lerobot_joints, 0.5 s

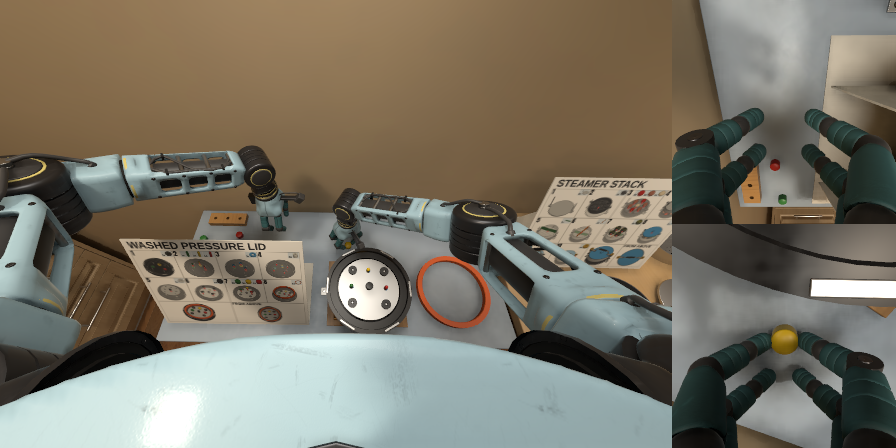R joints 57 9 -98 61 65 -64 -59, 460 -34 18, 1 0 -100, -49 87 -1, 20, tips 18 -17 131, 19 19 131, -19 15 130, -19 -16 130. L joints 81 42 -107 98 79 -69 58, 459 171 156, 0 0 -100, -100 3 0, 34, tips 18 25 131, 19 -25 131, -19 -25 131, -19 25 131. Torso joints 907. Base. Head 0 60. Camera 121 1 730, 49 0 -87, 0 -100 0
{"right_j1.pos": 57.2, "right_j2.pos": 9.2, "right_j3.pos": -98.2, "right_j4.pos": 61.0, "right_j5.pos": 65.2, "right_j6.pos": -63.8, "right_j7.pos": -58.9, "right_grip.pos": 18, "right_thumb_x.pos": 18.4, "right_thumb_y.pos": -17.4, "right_thumb_z.pos": 130.8, "right_index_x.pos": 18.6, "right_index_y.pos": 19.1, "right_index_z.pos": 131.3, "right_middle_x.pos": -18.6, "right_middle_y.pos": 15.5, "right_middle_z.pos": 129.9, "right_ring_x.pos": -18.6, "right_ring_y.pos": -15.6, "right_ring_z.pos": 129.9, "left_j1.pos": 81.0, "left_j2.pos": 41.7, "left_j3.pos": -106.6, "left_j4.pos": 98.1, "left_j5.pos": 79.2, "left_j6.pos": -68.8, "left_j7.pos": 57.8, "left_grip.pos": 31, "left_thumb_x.pos": 18.3, "left_thumb_y.pos": 25.3, "left_thumb_z.pos": 130.9, "left_index_x.pos": 18.6, "left_index_y.pos": -25.0, "left_index_z.pos": 131.2, "left_middle_x.pos": -18.6, "left_middle_y.pos": -24.5, "left_middle_z.pos": 130.8, "left_ring_x.pos": -18.6, "left_ring_y.pos": 24.7, "left_ring_z.pos": 130.9, "t1.pos": 907.3, "forward.pos": 0.0, "left.pos": 0.0, "turn_left.pos": 0.0, "pan.pos": 0.0, "tilt.pos": 60.3}

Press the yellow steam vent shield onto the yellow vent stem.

{"right_j1.pos": 58.5, "right_j2.pos": 10.8, "right_j3.pos": -97.8, "right_j4.pos": 64.6, "right_j5.pos": 65.2, "right_j6.pos": -65.5, "right_j7.pos": -57.6, "right_grip.pos": 3, "right_thumb_x.pos": 18.4, "right_thumb_y.pos": -7.5, "right_thumb_z.pos": 127.3, "right_index_x.pos": 18.6, "right_index_y.pos": 4.1, "right_index_z.pos": 125.8, "right_middle_x.pos": -18.6, "right_middle_y.pos": 3.8, "right_middle_z.pos": 126.0, "right_ring_x.pos": -18.6, "right_ring_y.pos": -3.9, "right_ring_z.pos": 126.0, "left_j1.pos": 81.0, "left_j2.pos": 41.7, "left_j3.pos": -106.6, "left_j4.pos": 98.2, "left_j5.pos": 79.2, "left_j6.pos": -68.9, "left_j7.pos": 57.9, "left_grip.pos": 30, "left_thumb_x.pos": 18.3, "left_thumb_y.pos": 26.0, "left_thumb_z.pos": 131.0, "left_index_x.pos": 18.6, "left_index_y.pos": -24.9, "left_index_z.pos": 131.3, "left_middle_x.pos": -18.6, "left_middle_y.pos": -24.2, "left_middle_z.pos": 131.2, "left_ring_x.pos": -18.6, "left_ring_y.pos": 24.5, "left_ring_z.pos": 131.0, "t1.pos": 907.3, "forward.pos": 0.0, "left.pos": 0.2, "turn_left.pos": 0.0, "pan.pos": 0.0, "tilt.pos": 60.3}
